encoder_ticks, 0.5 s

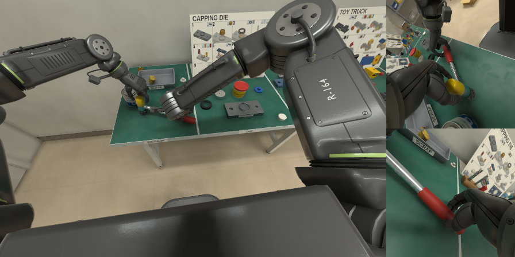R joints 109 9 -124 109 64 -74 128, 485 -11 29, 0 0 -100, 94 -35 0, 21, tips 12 21 104, 19 55 105, 5 55 104, -9 36 47, -18 35 42. L joints 100 39 -105 81 124 -70 -72, 546 159 95, 9 15 -98, 24 96 17, 28, tips 13 -11 105, 13 -67 106, 5 -36 58, -8 -35 50, -18 -34 46. Torso joints 575. Base. Camera 123 -8 482, 54 -7 -84, -13 -99 0
3287,2146,633,3293,2776,1201,3507,21,12,21,104,19,55,105,5,55,104,-9,36,47,-18,35,42,3185,2497,850,2968,3458,1257,1231,28,13,-11,105,13,-67,106,5,-36,58,-8,-35,50,-18,-34,46,575,0,0,2048

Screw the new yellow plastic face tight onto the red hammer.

3283,2144,630,3291,2772,1202,3509,7,14,39,99,18,46,102,4,48,102,-9,36,47,-18,35,42,3220,2546,806,3064,3399,1396,1442,27,13,-12,105,13,-67,106,5,-36,62,-8,-34,56,-17,-33,50,576,0,0,2048
